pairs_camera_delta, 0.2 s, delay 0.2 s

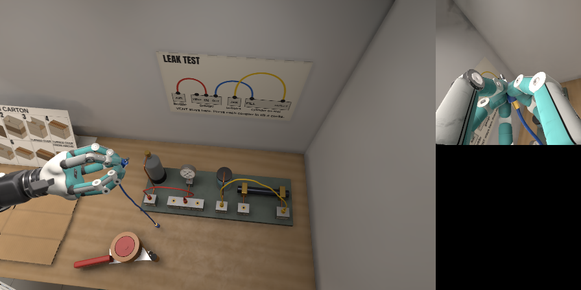R -220 44 557, 96 -22 17, -3 53 85, 14, tips 0 -13 142, 9 -3 140, 13 10 143, -13 10 143, -9 -3 140. Base. Camera 1069, 0 -53 -85

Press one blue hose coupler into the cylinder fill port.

position x=+26 y=+15 z=+19 rotation rx=-0.2 ry=+1.0 rz=+3.0 grip=-14 thumb thumb_x=+0 thumb_y=+2 thumb_z=-1 index index_x=-3 index_y=+2 index_z=-2 middle middle_x=-10 middle_y=-4 middle_z=-5 ring ring_x=+10 ring_y=-5 ring_z=-5 little little_x=+3 little_y=+1 little_z=-1 | base forward=+0 left=+0 turn_left=+0.0
